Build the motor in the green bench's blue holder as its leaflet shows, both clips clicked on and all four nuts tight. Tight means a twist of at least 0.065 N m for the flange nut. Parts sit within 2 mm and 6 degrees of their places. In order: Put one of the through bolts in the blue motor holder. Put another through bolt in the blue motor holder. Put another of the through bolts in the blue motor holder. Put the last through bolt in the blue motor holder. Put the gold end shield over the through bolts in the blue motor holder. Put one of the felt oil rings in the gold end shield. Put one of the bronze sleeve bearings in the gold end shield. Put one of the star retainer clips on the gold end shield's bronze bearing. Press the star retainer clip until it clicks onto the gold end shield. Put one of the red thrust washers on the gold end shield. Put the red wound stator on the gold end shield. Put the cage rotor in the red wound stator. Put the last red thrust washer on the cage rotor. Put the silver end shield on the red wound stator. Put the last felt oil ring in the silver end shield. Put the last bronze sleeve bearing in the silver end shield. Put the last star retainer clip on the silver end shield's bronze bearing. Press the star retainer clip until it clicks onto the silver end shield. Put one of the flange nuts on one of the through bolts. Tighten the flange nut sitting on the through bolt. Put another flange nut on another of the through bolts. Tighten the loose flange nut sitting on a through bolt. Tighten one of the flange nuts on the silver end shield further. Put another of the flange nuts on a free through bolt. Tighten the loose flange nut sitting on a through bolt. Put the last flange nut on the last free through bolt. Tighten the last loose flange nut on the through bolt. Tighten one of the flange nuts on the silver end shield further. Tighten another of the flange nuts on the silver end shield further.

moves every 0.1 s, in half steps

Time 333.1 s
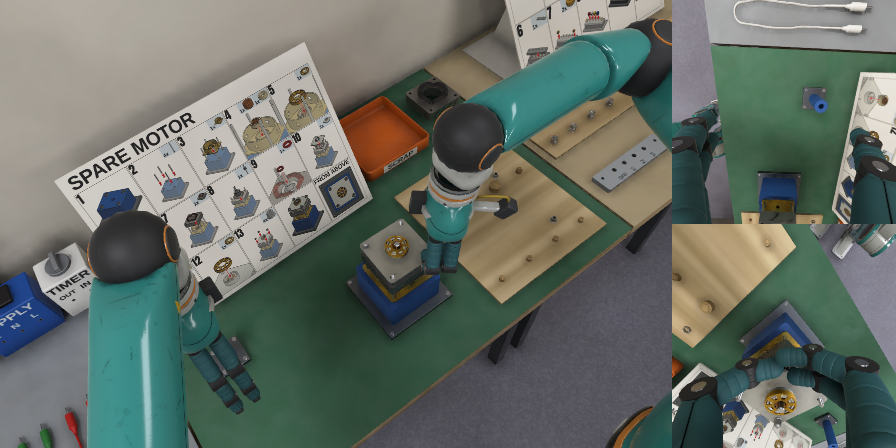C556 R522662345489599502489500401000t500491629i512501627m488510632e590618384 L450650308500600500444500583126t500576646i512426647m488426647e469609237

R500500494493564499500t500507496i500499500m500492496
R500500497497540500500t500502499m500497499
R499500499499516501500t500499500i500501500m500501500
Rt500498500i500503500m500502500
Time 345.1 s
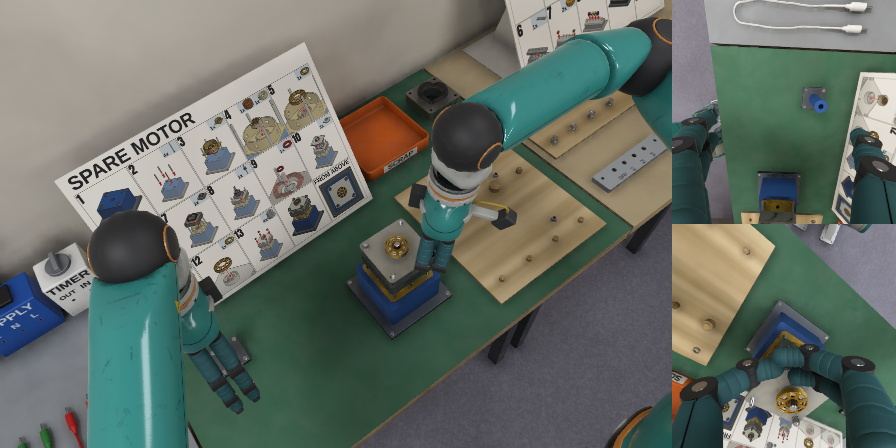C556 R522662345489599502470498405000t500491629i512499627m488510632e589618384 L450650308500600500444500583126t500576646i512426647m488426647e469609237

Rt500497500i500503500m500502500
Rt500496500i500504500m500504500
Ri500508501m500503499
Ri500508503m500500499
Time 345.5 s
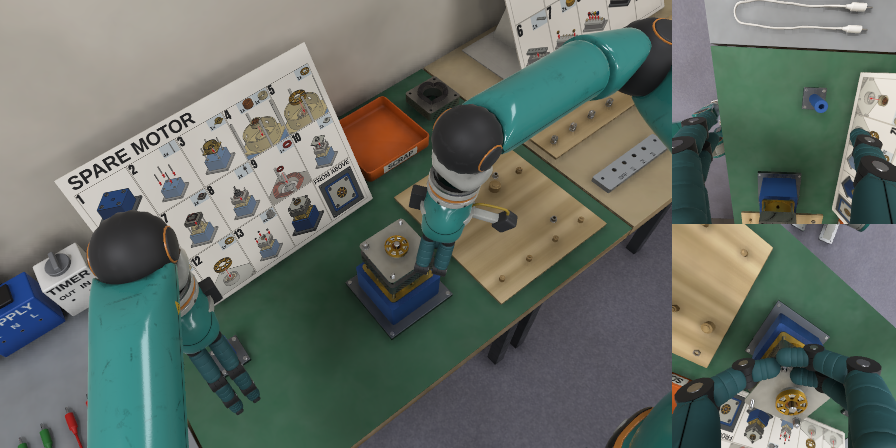C556 R522662345490599502470499405003t500488630i512503627m488513632e589618384 L450650307500600500444500583126t500576646i512426647m488426647e469609237

Ri500507503
hold
Ri500503502
Ri500502501
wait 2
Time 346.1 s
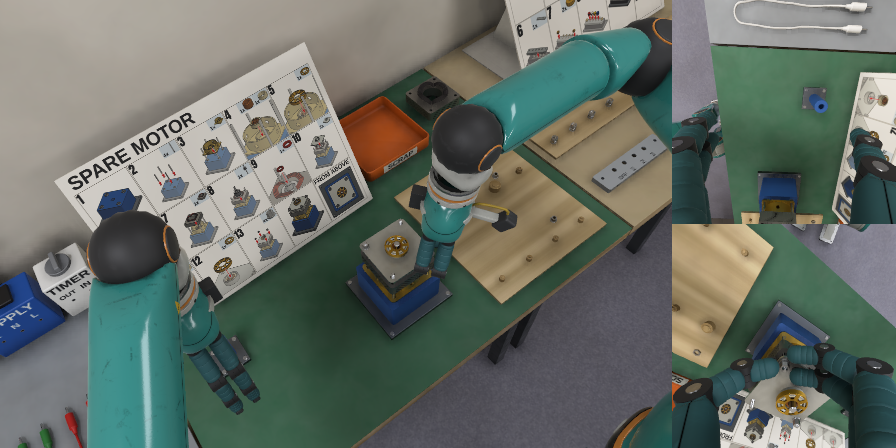C556 R522662345490599502470499405007t500487629i512511630m488512631e589618384 L450650307500600500444500583126t500576646i512426647m488426647e469609237

R500500500504456498500
R500500503510418498500e501502501
R500500503507438498500
R501500501503476500500
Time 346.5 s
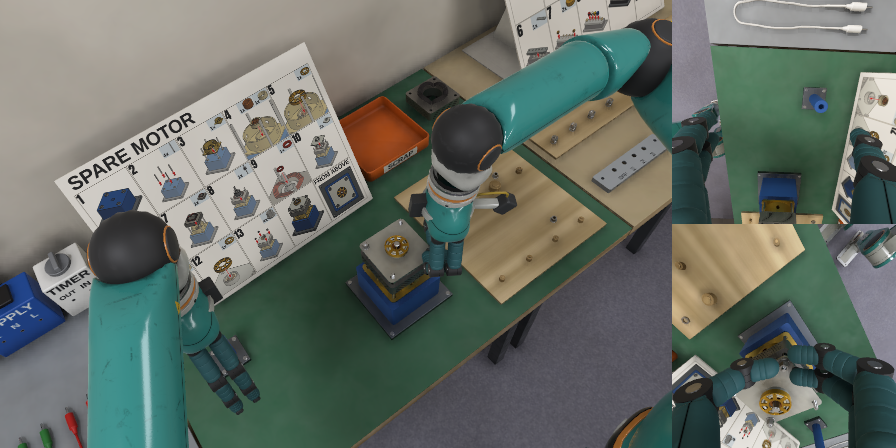C556 R522662345490599502508503400007t500487629i512511630m488512631e589618384 L450651307500600500444500583126t500576646i512426647m488426647e469609237

R500500500500496500500
hold
hold
hold
R499500501t500504500i500496500m500495499
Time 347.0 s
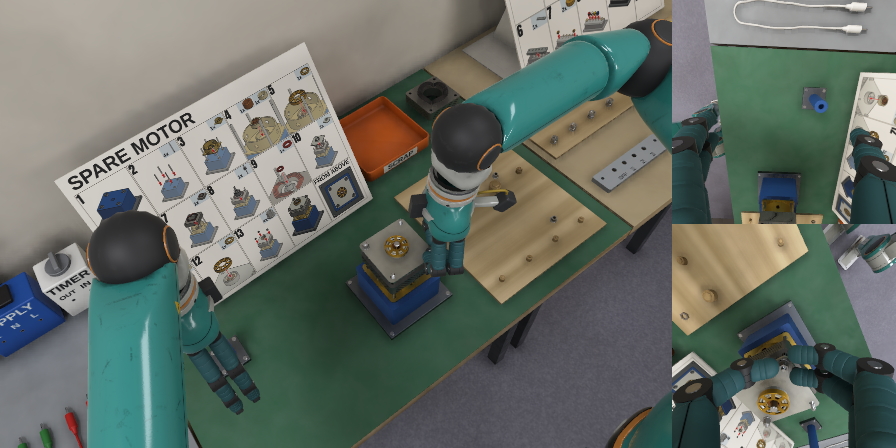C556 R522662345490599502510503401007t500487629i512511630m488512631e589618384 L450650307500600500444500583126t500576646i512426647m488426647e469609237

Rt500505500i500495500m500494499
Rt500505500
Rt500502500i500495500m500500499
Rt500506495i500496497m500494496
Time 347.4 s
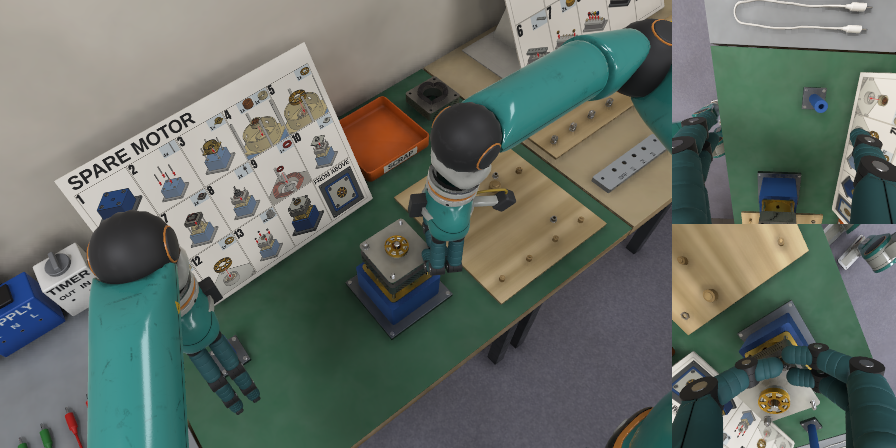C556 R522662346490599502510503401000t500490630i512506630m488510631e589618384 L450650307500600500444500583126t500576646i512426647m488426647e469609237

Rt500513490i500492494m500488493
R501500499499504501500t500517486i500489491m500484490
R501500499497520500500i500491494
R500500497496536499500t500518485i500492495m500481489
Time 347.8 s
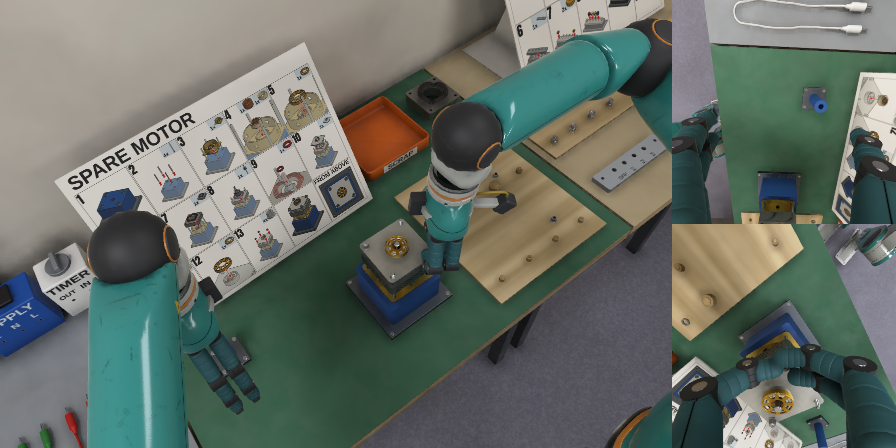C556 R522662346490599502500502400000t500491630i512500626m488510631e589618384 L450650308500600500444500583126t500576646i512426647m488426647e469609237

R500500497496544502500i500493496
R498500496496546502500
R498500496494548500500t500519486i500493496
R498500496494544500500t500515490i500495497m500485492
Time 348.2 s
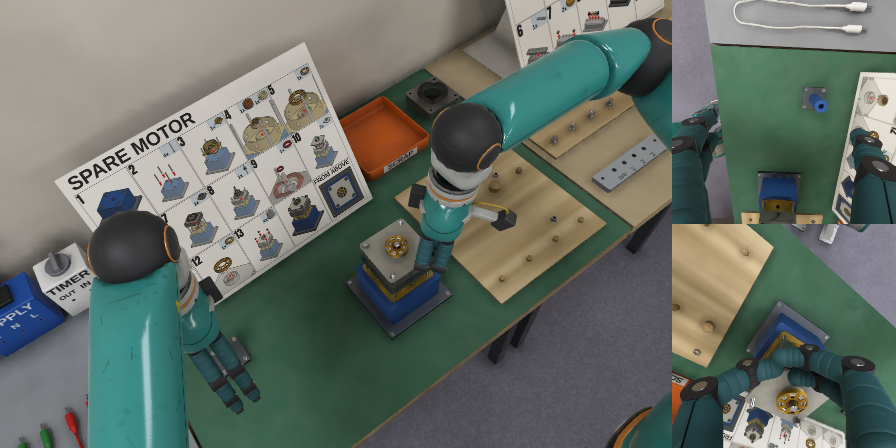C556 R522662345490599501466498406000t500491630i512499627m488510632e589618384 L450650308500600500444500583126t500576646i512426647m488426647e469609237

R500500497497526500500t500505497i500498499m500494498
R500500497500510500500t500499500i500501500m500500499
Rt500497499i500502499m500502499
Rt500496499i500504499m500504499
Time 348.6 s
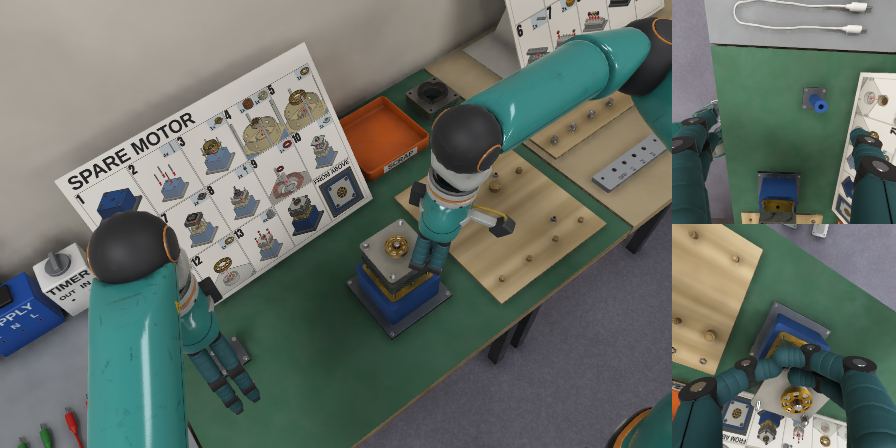C556 R522662345490599502459497409000t500489630i512500626m488511631e589618384 L450650307500600500444500583126t500576646i512426647m488426647e469609237

Ri500508501m500503500
Ri500509503m500500499
Ri500507503
Ri500505503m500499500
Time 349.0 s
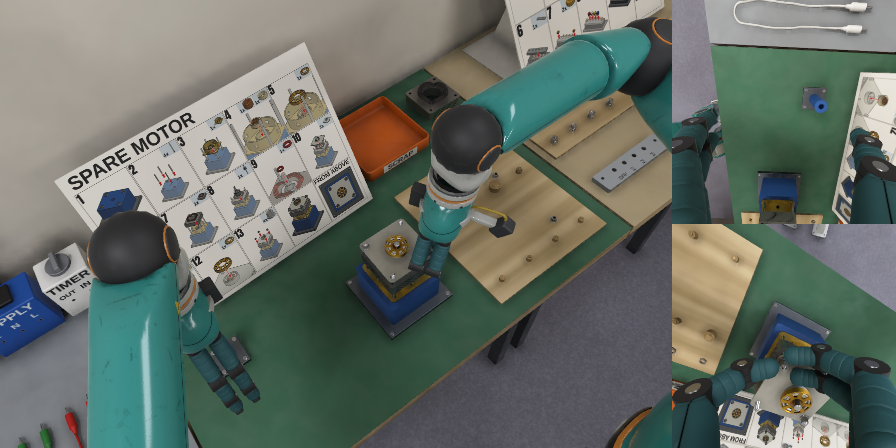C556 R522662345490599502459498409006t500487629i512509629m488512630e589618384 L450650307500600500444500583126t500576646i512426647m488426647e469609237

Rm500499500
hold
hold
R500502500500484500500
R501502501503470500500e504496501
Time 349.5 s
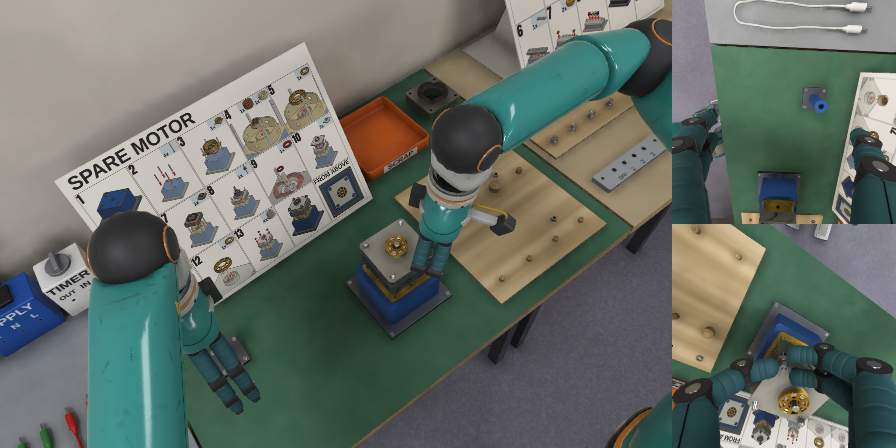C556 R522662345490599501466498406007t500487629i512511630m488512631e589618384 L450650307500600500444500583126t500576646i512426647m488426647e469609237

R500502503503478500500i500501500
hold
R500502500t500501500
hold
hold
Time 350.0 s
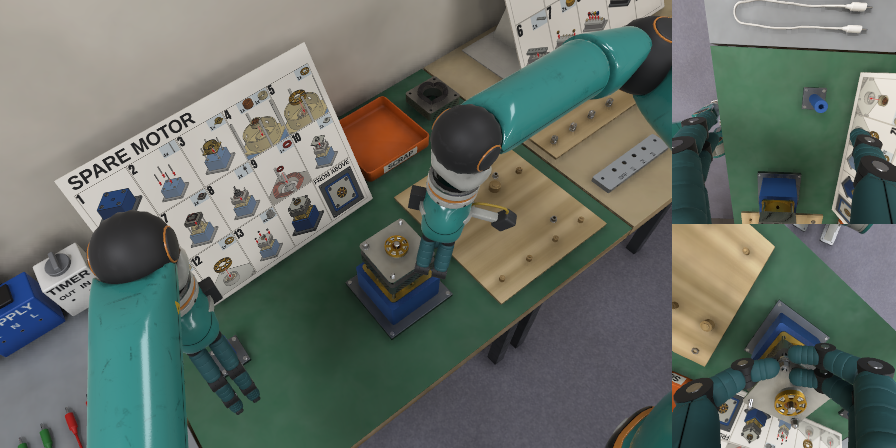C556 R522662345490599502472499404007t500488629i512512630m488512631e589617384 L450650307500600500444500583126t500576646i512426647m488426647e469609237

R501498499
Rt500504500i500496500m500496500
Rt500505500i500495500m500495500
Rm500495500
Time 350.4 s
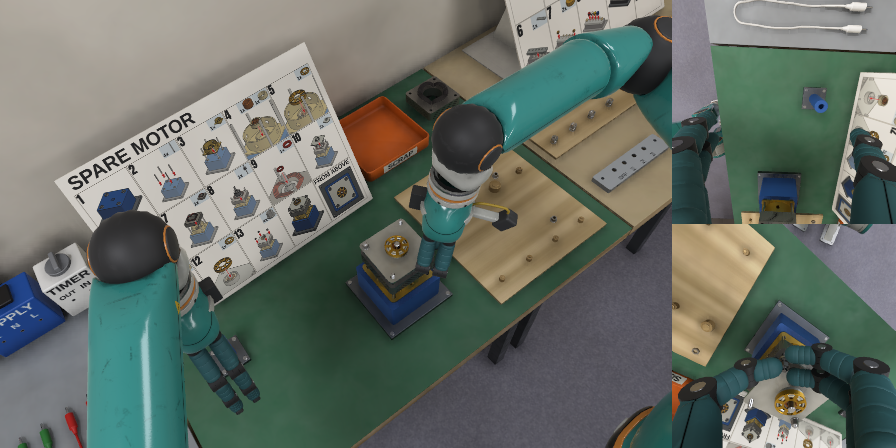C556 R522662345490599502472499404001t500490630i512508630m488509631e590617384 L450650308500600500444500583126t500576646i512426647m488426647e469609237

Rt500499500i500495500m500499500
R499500499t500506495i500496497m500494496
Rt500513490i500492494m500489492
R499500499500502500500t500518485i500489491m500484489
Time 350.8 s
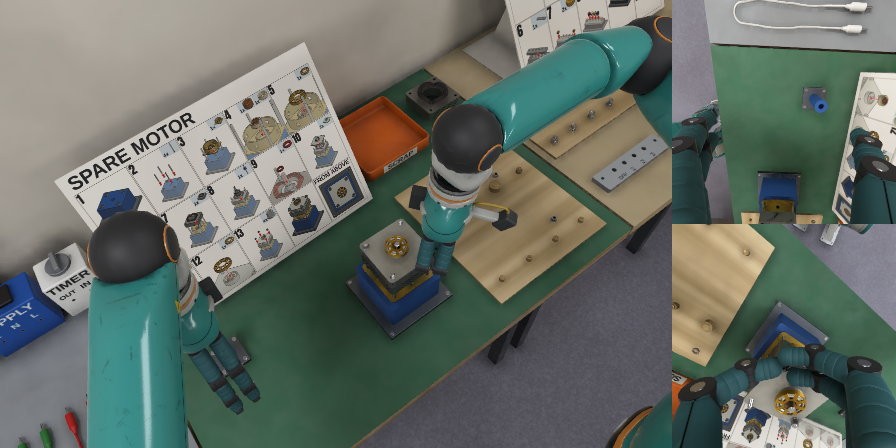C556 R522662345490599502472499404000t500490630i512502627m488510631e589617384 L450650308500600500444500583126t500576646i512426647m488426647e469609237

R500500497499518501500t500518486i500491494
R498498496496536502500t500519486i500493496m500482489
R498498496494546500500
R498500496494548500500i500493496m500481488
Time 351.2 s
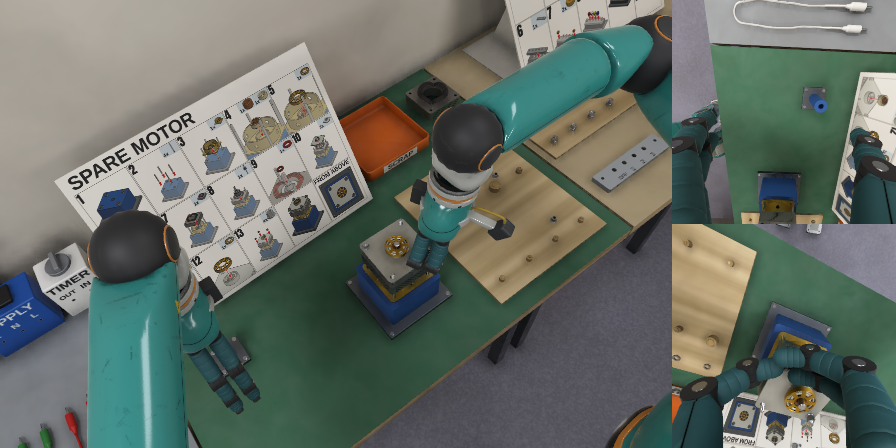C556 R522662345490599502448496415000t500491630i512499626m488511632e590617384 L450650308500600500444500583126t500576646i512426647m488426647e469609237

R497500495494548500500t500519485m500479487
R497500495494544500500t500515489i500495496m500484490
R498500493497528500500t500505497i500498499m500494497
R500500494t500499500i500501500m500501500
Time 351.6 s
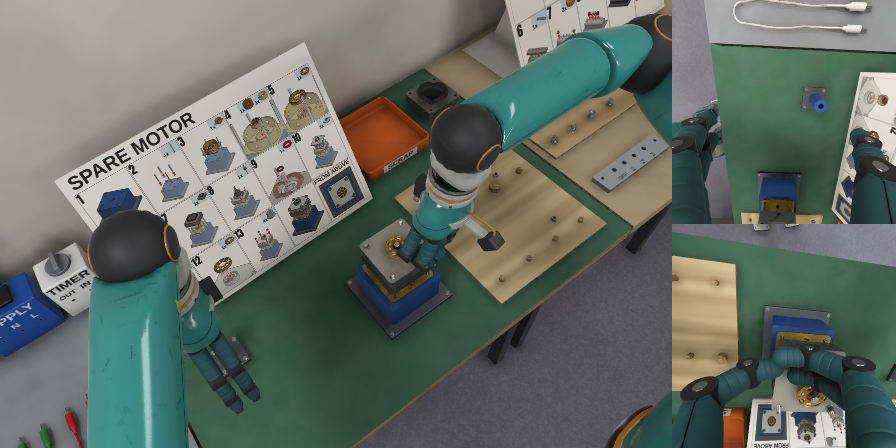C556 R522662345489599502428494431000t500491630i512499627m488510632e589616384 L450650308500600500444500583126t500576646i512426647m488426647e469609237

Rt500497500i500503500m500503500
Rt500496500i500504500m500505500
Ri500508501m500503500
Ri500508503m500500499
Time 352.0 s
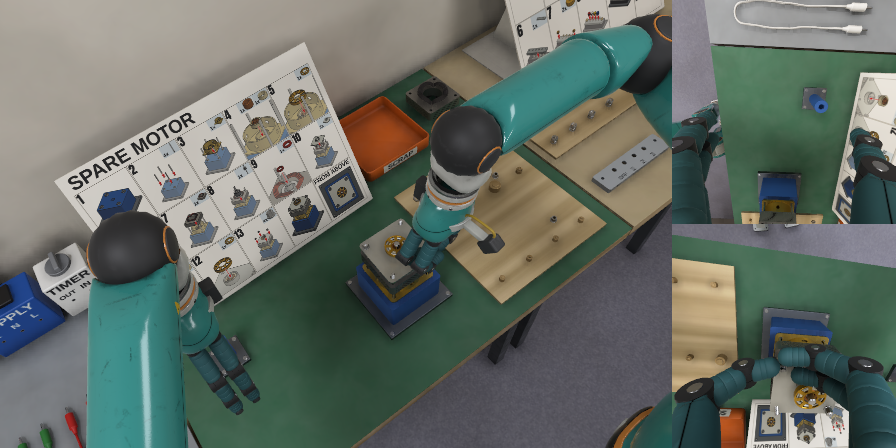C556 R522662344490599502428494431004t500487630i512505627m488513632e589616383 L450650307500600500444500583126t500576646i512426647m488426647e469609237

Ri500507503
hold
Ri500503502m500499499
hold
hold
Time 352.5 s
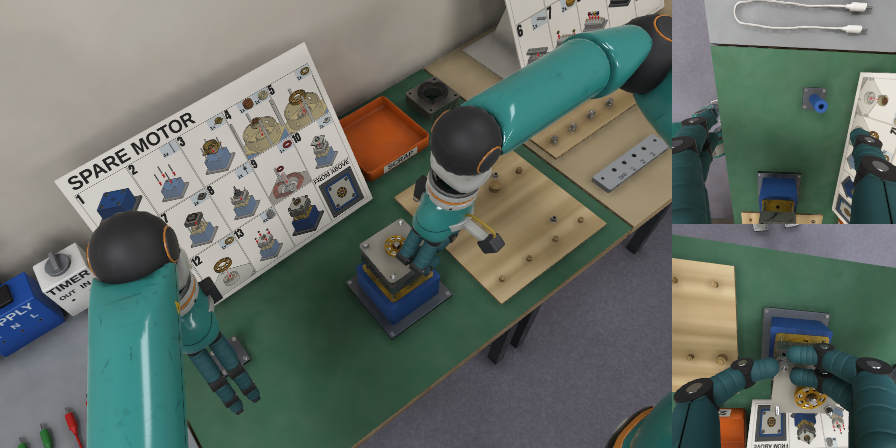C556 R522662344490599502428494431007t500487630i512511630m488512631e589616384 L450650307500600500444500583126t500576646i512426647m488426647e469609237

R501500501503470500500
R502502504507442498500e503504503
R502502504507430498500
R502500504507434498500
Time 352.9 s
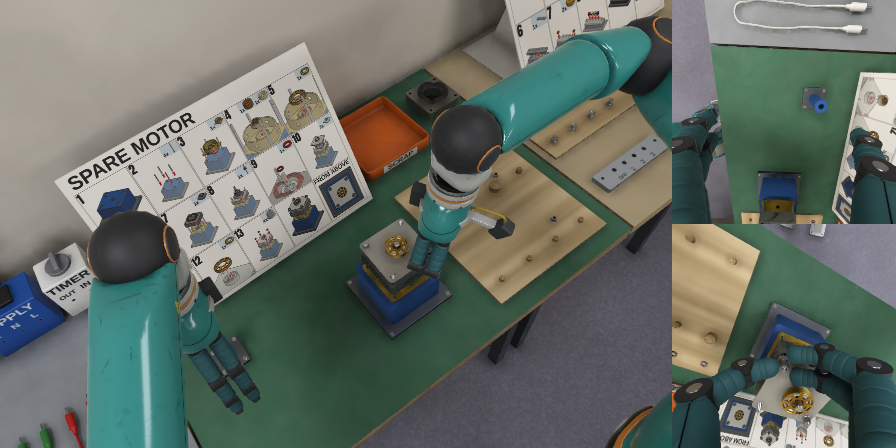C556 R522662345490599501462498408007t500487630i512511631m488512631e589617384 L450650307500600500444500583126t500576646i512426647m488426647e469609237

R501500501506460500500
R500500500501486501500
R500500500500498500500
hold
Rt500505500i500496500m500495500
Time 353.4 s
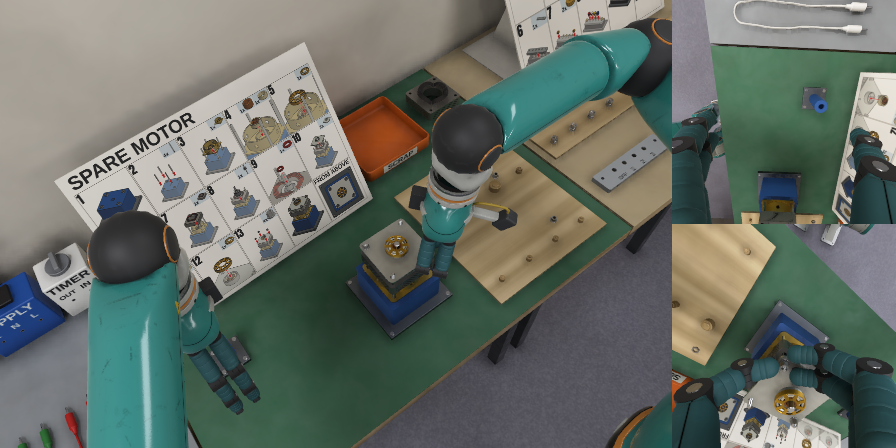C556 R522662345490599502473499404007t500487630i512511631m488512631e589618384 L450650307500600500444500583126t500576646i512426647m488426647e469609237

Rt500506500i500495500
Ri500495500m500495500
Rt500500499i500500499m500499499
Rt500507494i500496497m500493495
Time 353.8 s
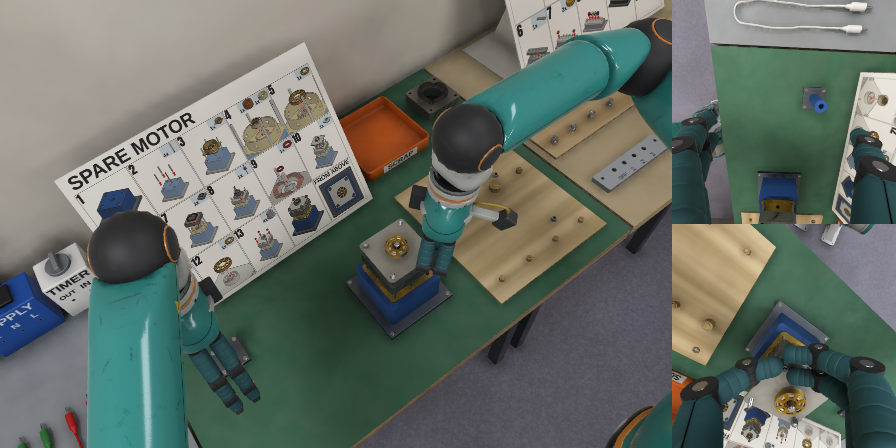C556 R522662345490599502473499404001t500490631i512507630m488509632e589618384 L450650307500600500444500583126t500576646i512426647m488426647e469609237

Rt500514489i500491494m500488492
R500500500500502500500t500518485i500487491m500484489
R500500497497518500500i500490494
R498500496496536502500t500519485i500492495m500481488
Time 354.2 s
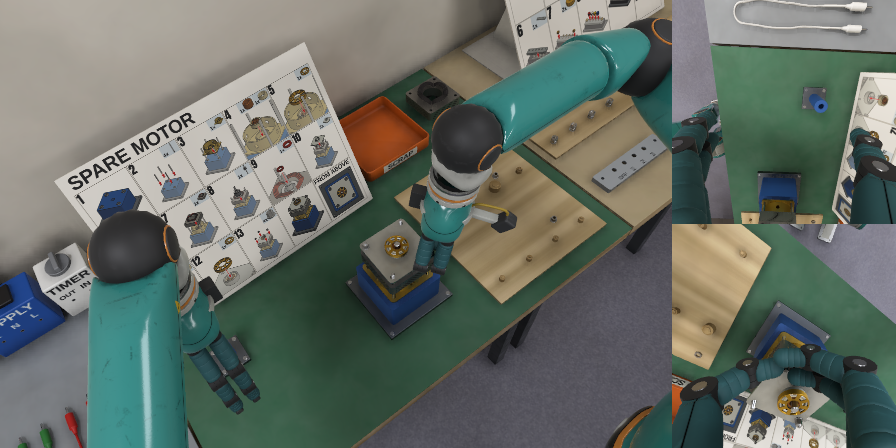C556 R522662345490599502464498407000t500491630i512500626m488510631e589618384 L450650308500600500444500583126t500576646i512426647m488426647e469609237

R498500496496546502500i500493496e500490497
R498500496494548500500
R497500497494548500500
R497500497496544502500t500515490i500495497m500484491
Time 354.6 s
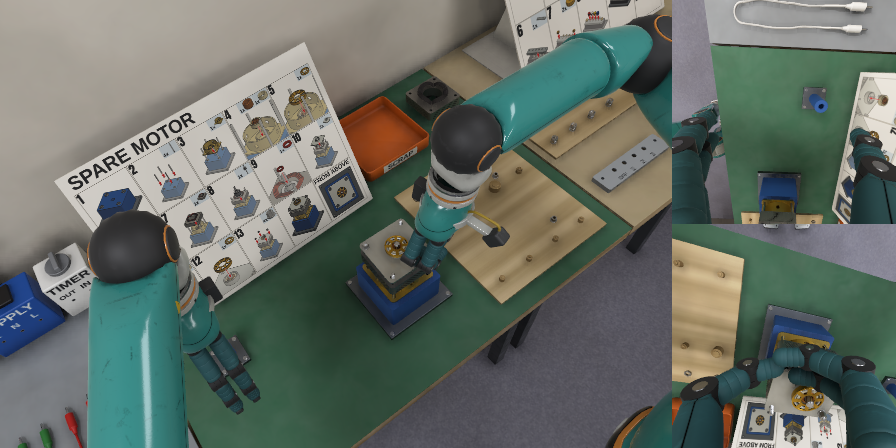C556 R522662345490599502434495425000t500492630i512499627m488511632e589617384 L450650308500600500444500583126t500576646i512426647m488426647e469609237

R497500497497528500500t500505497i500498499m500494497
Rt500499500i500501500m500501500
Rt500497500i500502500m500502500
Rt500496500i500504500m500504500
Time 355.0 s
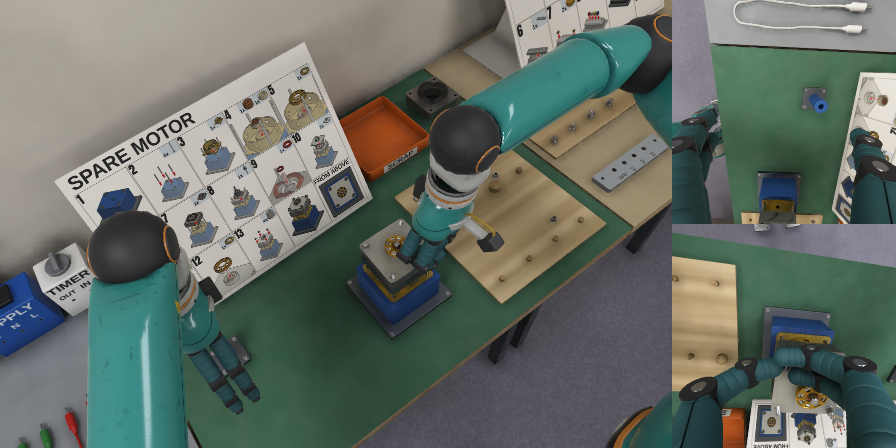C556 R522662344490599502429494430000t500490630i512500627m488511632e589616384 L450650307500600500444500583126t500576646i512426647m488426647e469609237

Rt500496500i500507501
Rt500498500i500508502m500500499
R500500500i500507503
Rt500500499i500505502
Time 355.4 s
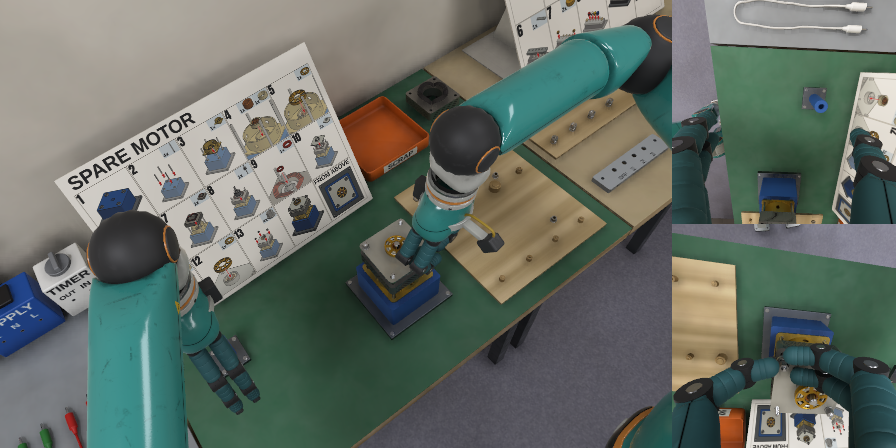C556 R522662344490599502429494430006t500487630i512509629m488512632e589616383 L450650307500600500444500583126t500576646i512426647m488426647e469609237

Ri500503502m500499499
Ri500502501
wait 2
R496476502500502500500t500499500i500502500m500501500
R490454502500512500500
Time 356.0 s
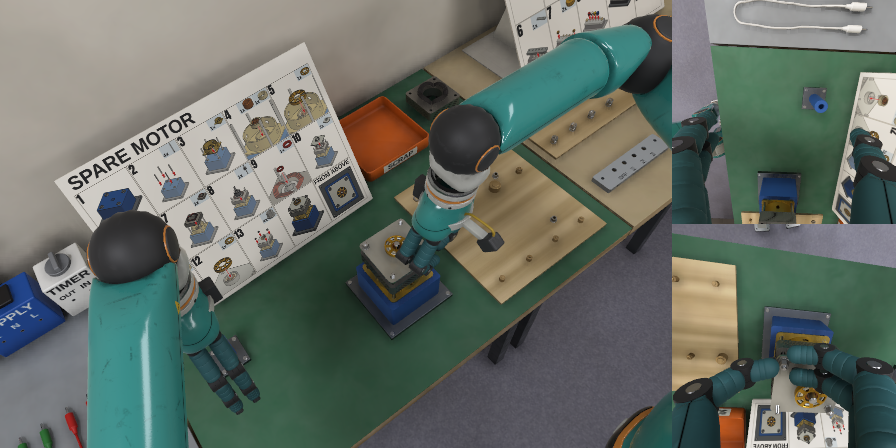C556 R521660344490599502428494431007t500487629i512511630m488512631e589616383 L450650308500600500444500583126t500576646i512426647m488426647e469609237

R482462502500544497500e480466480
R475484504501576496500
R468496506501592496500
R464500508498596496500
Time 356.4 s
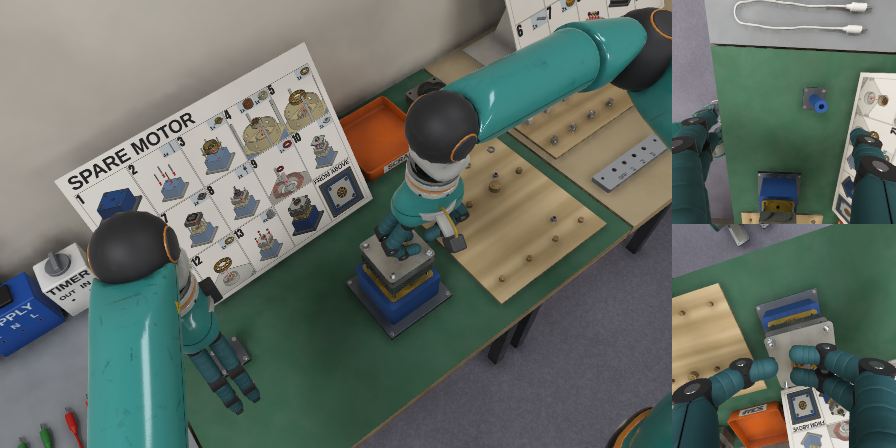C556 R516655345494600506404496472009t500486629i512513630m488513631e583610378 L450650307500600500444500583126t500576646i512426647m488426647e469609237

R462500509498596496500
R462500509501596496500e463486470
R464500508501596496500e464484468
R462500506500594497500
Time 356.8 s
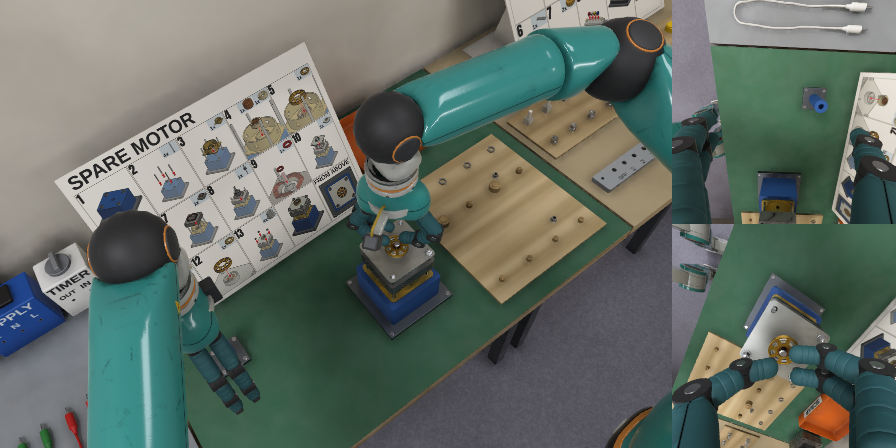C556 R508655347503600506410500543009t500486629i512513630m488513631e574608372 L450650307500600500444500583126t500576646i512426647m488426647e469609237

R462500509500594497500
R464502511500596497500
R466502508500596497500e470496471
R469506507500590497500
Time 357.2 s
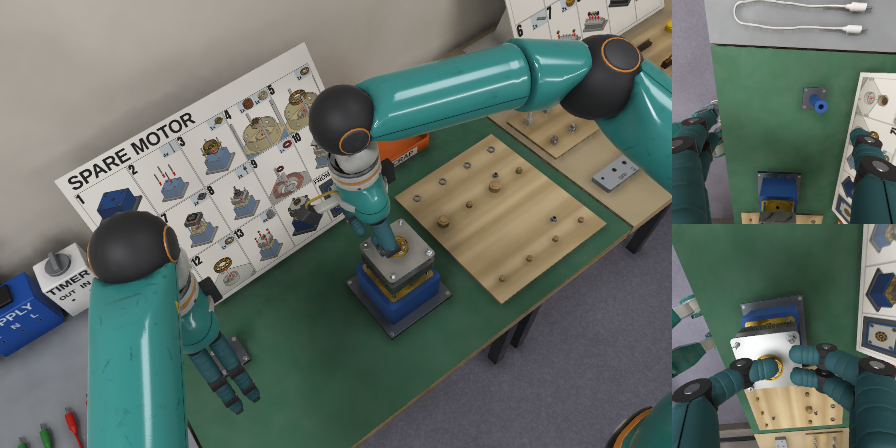C556 R501655349509600501460503592009t500486629i512513630m488513631e567608365 L450650308500600500444500583126t500576646i512426647m488426647e469609237

R476514506500562497500
R486524504500532497500
R493528502500512500500
R497528500
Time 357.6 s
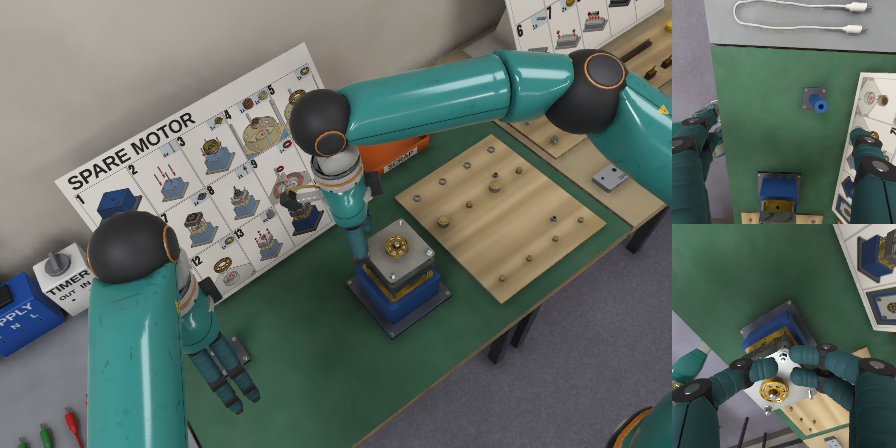C556 R497660349511599498490503599009t500486629i512513630m488513631e563610363 L450650308500600500444500583126t500576646i512426647m488426647e469609237

R500520500
hold
hold
hold
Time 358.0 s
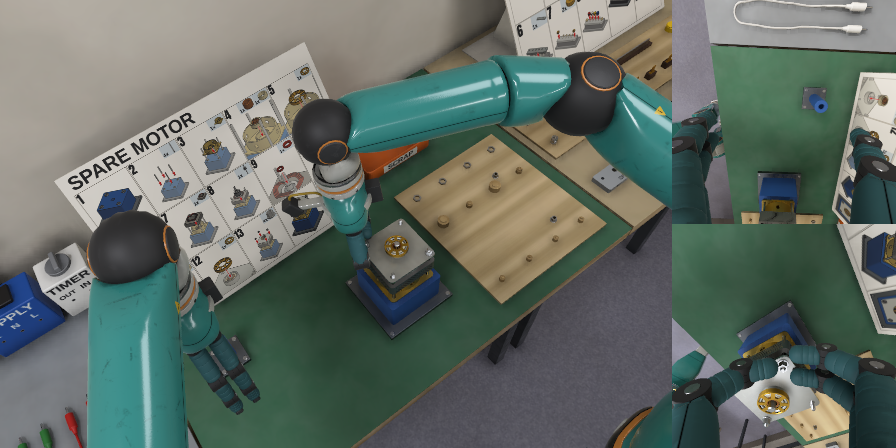C556 R497662349510599498490503599009t500486629i512513630m488513631e564612364 L450650307500600500444500583126t500576646i512426647m488426647e469609237

R500498500500494500500t500502499i500499499m500499499
R499498499500486500500t500504498i500498499m500497498
R500498497t500505500i500496500m500495500
Ri500496501
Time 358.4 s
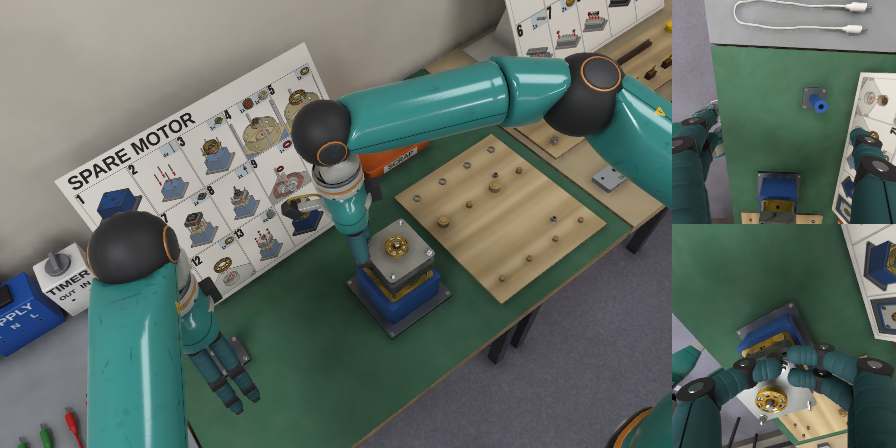C556 R497662349511599499484503599002t500490628i512510630m488510630e563612363 L450650307500600500444500583126t500576646i512426647m488426647e469609237

Rt500503501i500496501m500496501
Rt500503501i500496500m500498500
Rt500500499i500499500
Rt500503497i500498498m500495497
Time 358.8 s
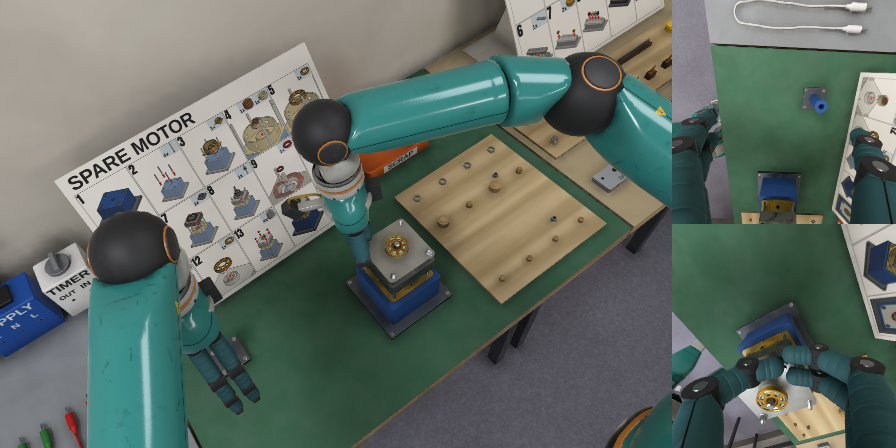C556 R497662349510599498484503599000t500491629i512507630m488509631e563611363 L450650307500600500444500583126t500576646i512426647m488426647e469609237

Rt500506495i500496497m500492495
R500502500500504500500t500508495i500495496m500492495
R500500503503534500500t500509495i500495498m500491495
R500500506506566500500m500490495e503492500
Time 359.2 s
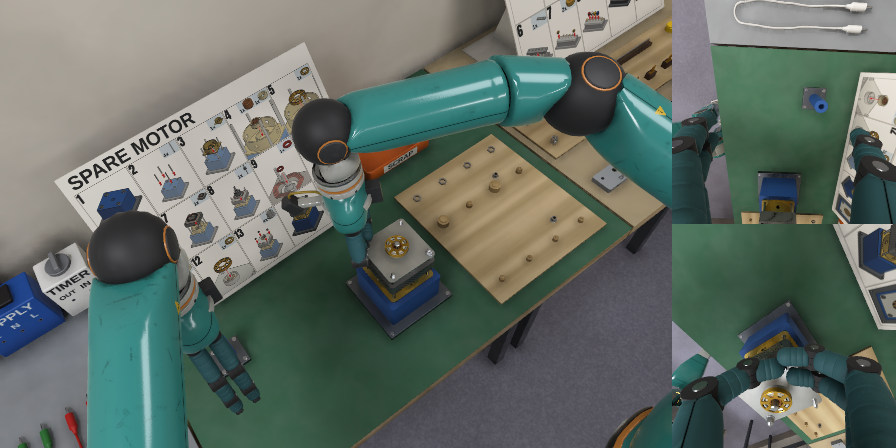C556 R497662349510599498501502600000t500493629i512502627m488509631e563611364 L450650307500600500444500583126t500576646i512426647m488426647e469609237

R500500506508580500500
R503500503508582500500t500506496i500497499
R503500503508584500500t500506497i500496499m500493497e504486498
R501500501508584500500
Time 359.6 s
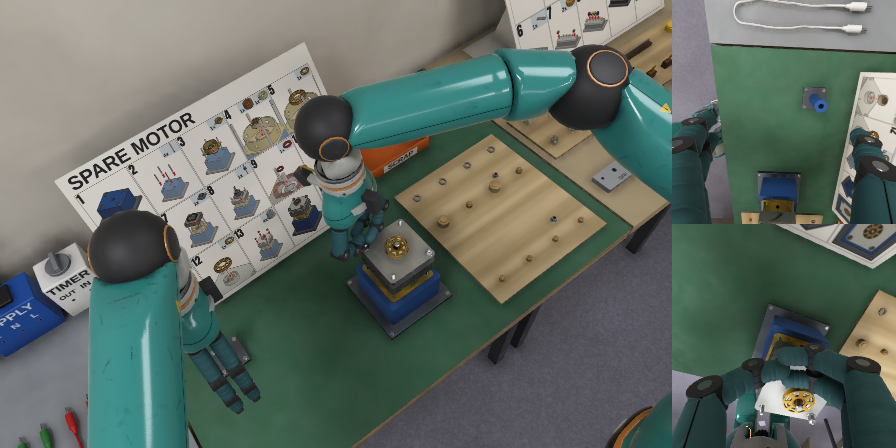C556 R497662351510599498559495580000t500497627i512503628m488504630e564609364 L450650308500600500444500583126t500576646i512426647m488426647e469609237

R501498501508584500500
R503500500507578498500i500495498
R501500499504548498500t500502498i500498499m500496497
R499500499t500495500i500504501m500502499
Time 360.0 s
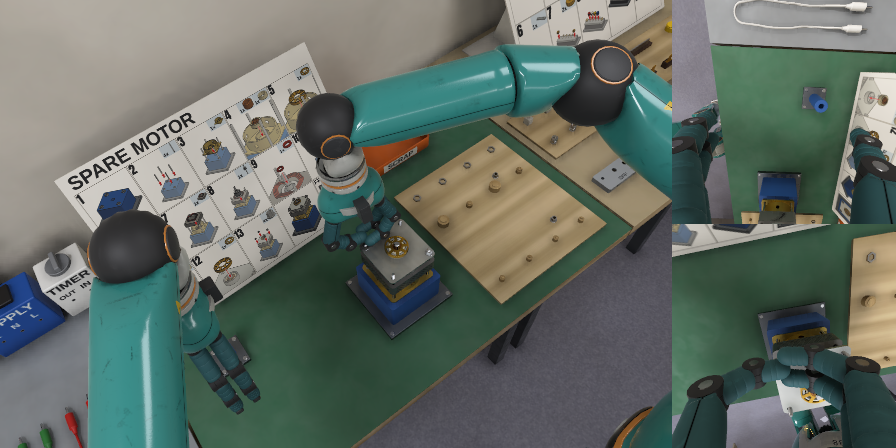C556 R498662351511599498588492547000t500496628i512503628m488505630e565608363 L450650308500600500444500583126t500576646i512426647m488426647e469609237

R499500499500502500500t500491502i500508502m500507500
R499500499t500492502i500508502m500507501
hold
Rt500497501
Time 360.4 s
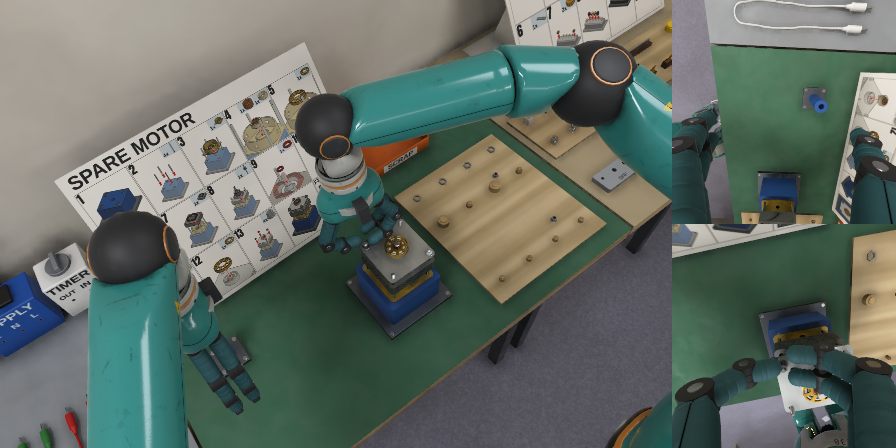C556 R498662351510599498588492547006t500488629i512511630m488511631e565608363 L450650307500600500444500583126t500576646i512426647m488426647e469609237

Rt500498501m500501500
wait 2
R500500497496460502500e501500501
R500500494493420502500
R500500494490404502500
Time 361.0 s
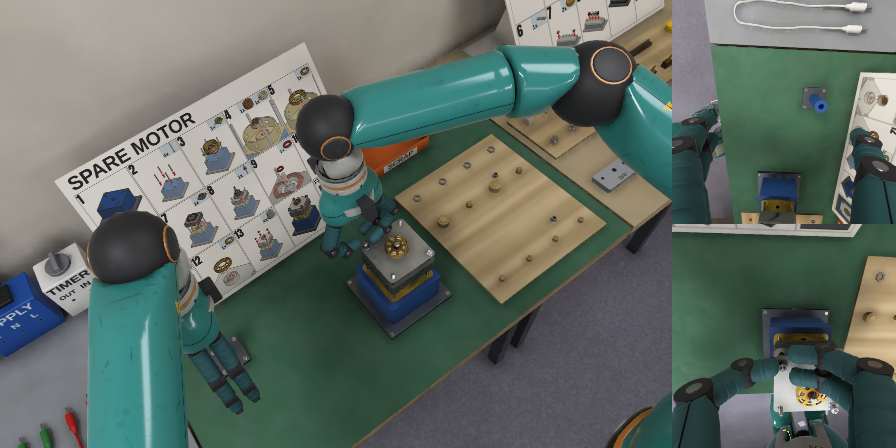C556 R498662350510599498571494570007t500487630i512511631m488512631e565608364 L450650307500600500444500583126t500576646i512426647m488426647e469609237

R500502494490402502500e499510504
R500502497492402500500
R500500497492402500500
R500500494489402501500
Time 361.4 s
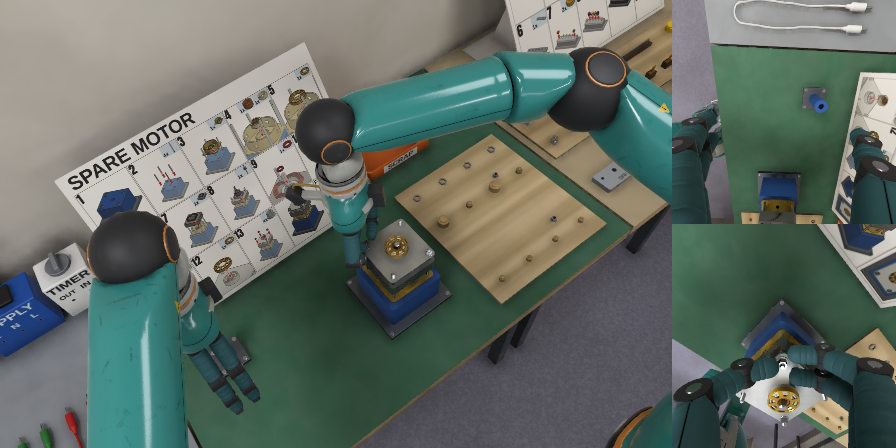C556 R498662349510599499506501600007t500487630i512511631m488512631e564611364 L450650307500600500444500583126t500576646i512426647m488426647e469609237

R500500494489402501500e497506500
R500500494490402502500
R500500494490402502500
R501502496492402500500
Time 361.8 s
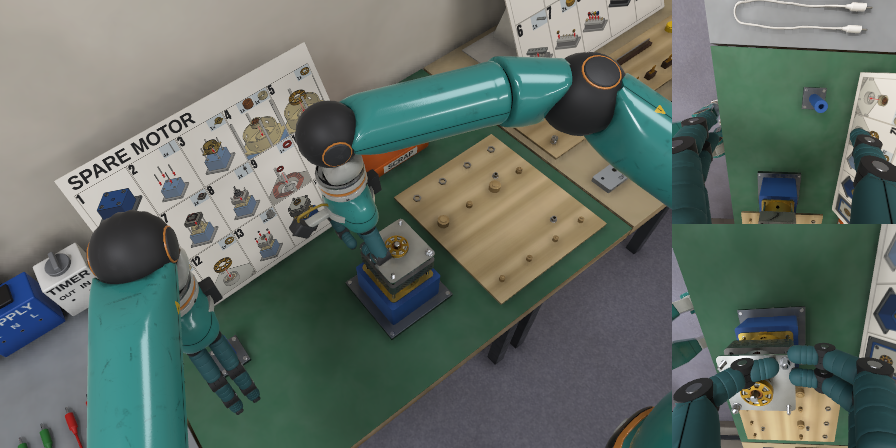C556 R498662348510599498437508578007t500487630i512511631m488512631e564613365 L450650307500600500444500583126t500576646i512426647m488426647e469609237

R498502496492410500500t500505500i500496500m500496500
R498500496494444500500t500506500i500495500m500495500e501500499
R500500500497480500500i500495500m500495500
Rt500500499i500498500m500499500
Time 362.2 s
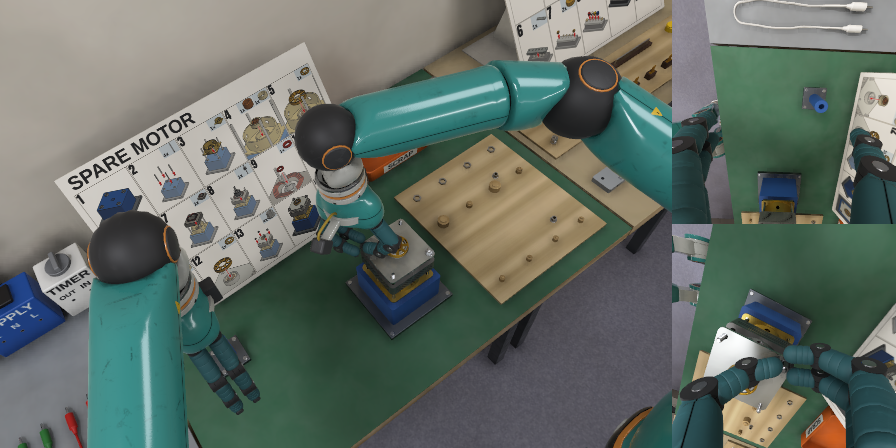C556 R498662348510599498410510543001t500490631i512507631m488509632e564614365 L450651307500600500444500583126t500576646i512426647m488426647e469609237

R500500500500500500500t500503496i500499498m500496497
Rt500507494i500497497m500494495
R500500500500506500500t500510493i500495496m500492495
R499500501503534500500
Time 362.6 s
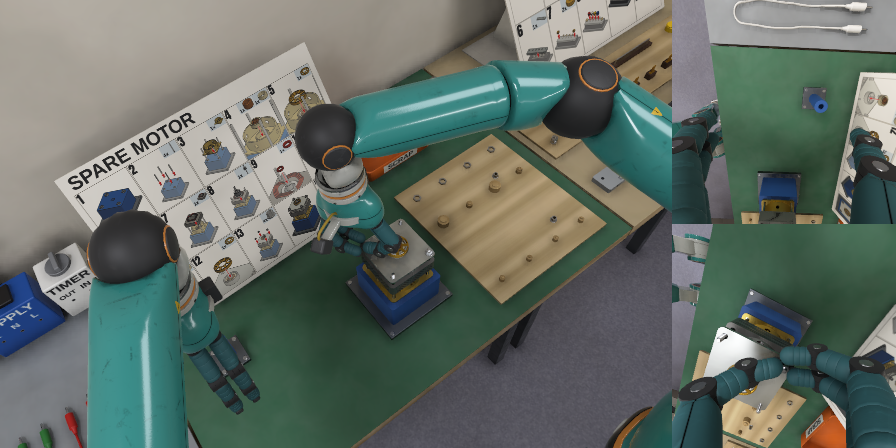C556 R498662348510599498411510545000t500490630i512504628m488510631e564614365 L450650308500600500444500583126t500576646i512426647m488426647e469609237

R497500503507564498500i500496499m500490495
R496500504508578500500
R496500504508582500500t500510494
R497500506508582500500m500489494e501486496
